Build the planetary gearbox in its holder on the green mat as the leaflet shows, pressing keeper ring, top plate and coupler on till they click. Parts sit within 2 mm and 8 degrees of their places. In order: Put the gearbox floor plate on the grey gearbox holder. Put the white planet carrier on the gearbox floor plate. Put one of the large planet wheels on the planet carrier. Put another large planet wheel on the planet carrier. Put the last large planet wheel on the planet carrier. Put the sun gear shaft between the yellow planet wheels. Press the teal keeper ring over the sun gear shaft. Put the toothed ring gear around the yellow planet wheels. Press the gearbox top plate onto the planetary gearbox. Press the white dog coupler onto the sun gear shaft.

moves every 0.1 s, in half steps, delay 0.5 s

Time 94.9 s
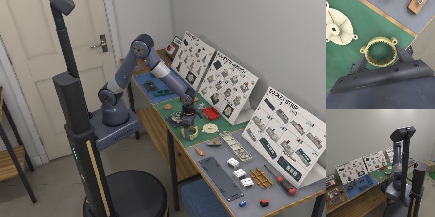C534 R510773583500600500461500408083e460650600

R467464589501518502500
R468470583502516499500
R473490567503514501500
R483510548503510501500
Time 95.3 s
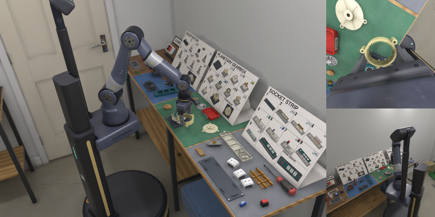C534 R506759597501600499452500412083e448641608

R493524524
R496526509500502500500
R498516501
R500504500
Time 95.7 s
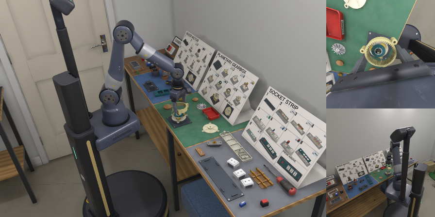C534 R499752615501600499442500419083e438636616

hold
hold
hold
hold
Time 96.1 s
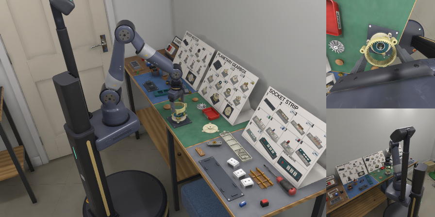C534 R497757620500600500439500421083e439637618

hold
R499510498
R499522498
R500526500500498500500
R500524500
R499520498
R499516498
R500522500
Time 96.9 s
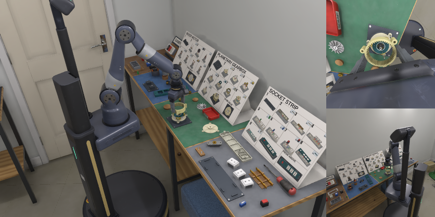C534 R497758620500600500439500421083e440637618

R500530500
R500528500
R499522498
R499512498
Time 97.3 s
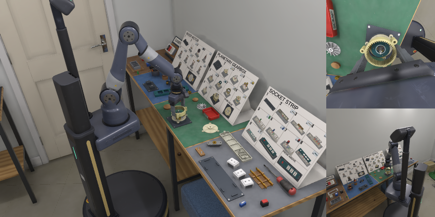C534 R497763620500600500440500420083e444639619

hold
hold
R498502501500500500514
R498502501500500500510
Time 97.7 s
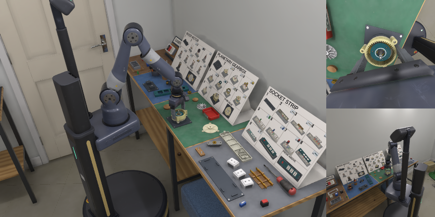C534 R498769620500600500440500420083e449641619

R500500500
hold
hold
hold
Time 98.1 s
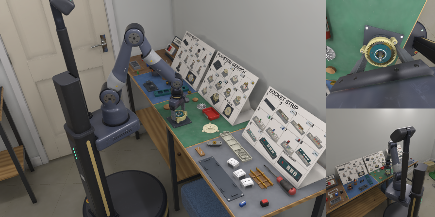C534 R497770620500600500440500420083e450642619

R500484500
R504468498
R517454489
R532450480500498500460
R559468466500496500460
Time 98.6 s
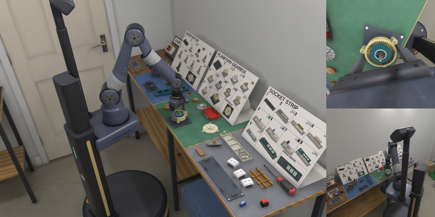C534 R497771620500600500440500420093e450642619

R582494453500496500460
R592514447500496500461
R597520447500496500500
R598520446500494500500
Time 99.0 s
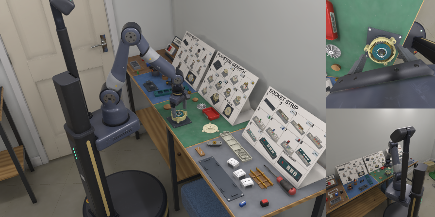C534 R500763619500600500440500420093e446640618

R596520446
R582522453499496498500
R564526463
R538530477499498498500
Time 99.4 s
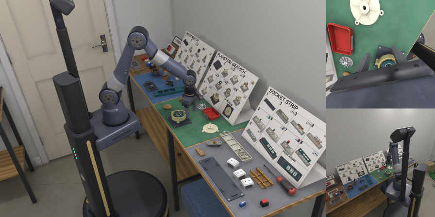C534 R518762608500600500442500418059e454644614

R516528491
R504516498
hold
hold
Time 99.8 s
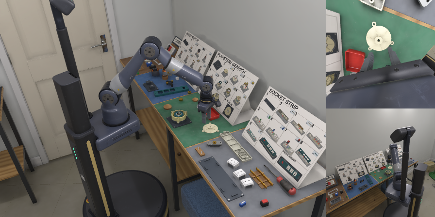C534 R537767597499600500445500416042e469656608

hold
R498500501
hold
hold
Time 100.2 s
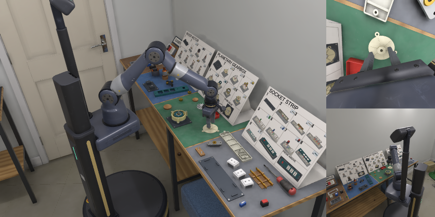C534 R541772595500600500445500416042e474662606

hold
hold
hold
hold
R497496499
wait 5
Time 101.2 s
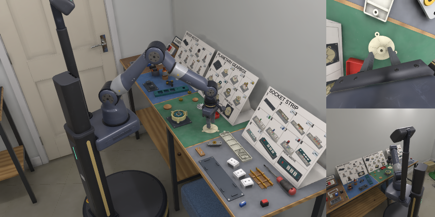C534 R541772595500600500445500416042e474662606

hold
R498508501
R497516499
R497518499
R497516499
R497512499
R497508499
hold
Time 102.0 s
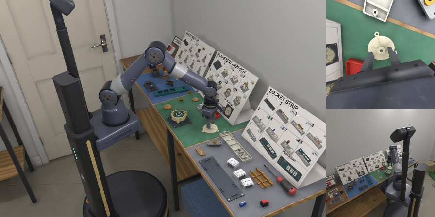C534 R540773595500600500445500416042e474662606

hold
R498498501500500500460
R498498501500500500460
R500498500500500500460
